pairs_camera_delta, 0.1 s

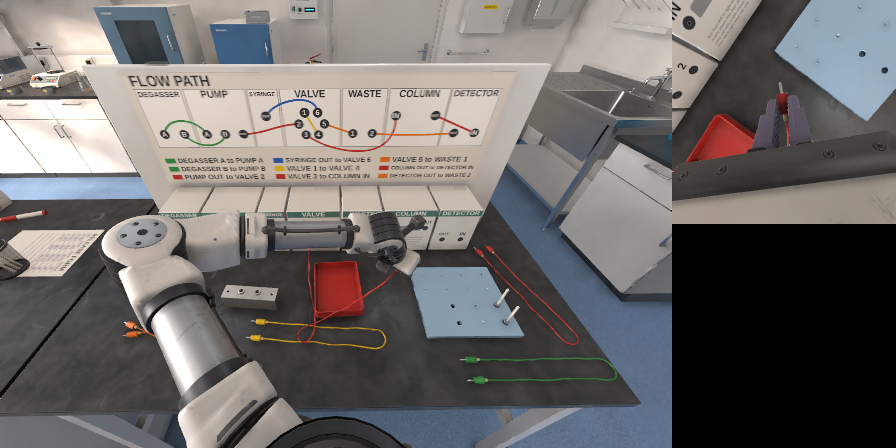R 159 107 689, 33 41 85, 76 42 -49, 11. Base. Head 0 41. Camera 664, 0 -75 -66

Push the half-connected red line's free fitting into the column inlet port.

position x=+2 y=-17 z=+18 rotation rx=+0.2 ry=-7.2 rz=-6.2 grip=-11 | base forward=+0 left=+0 turn_left=+0.0 | head pan=+0.2 tilt=+0.0
